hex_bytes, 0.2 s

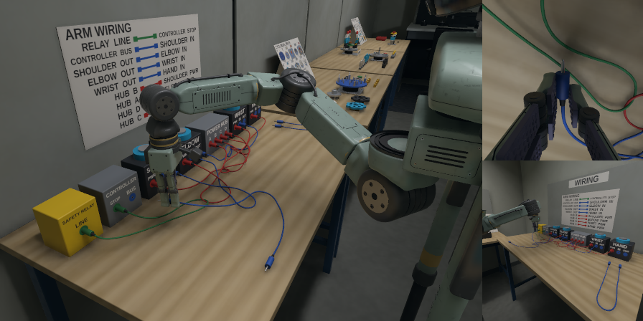R -172 459 685, 1 100 0, 13 0 99, 12. Base. Camera 547, 0 46 89, 100 0 0

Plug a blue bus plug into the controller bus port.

A278A6899800807ACDFFF800800800
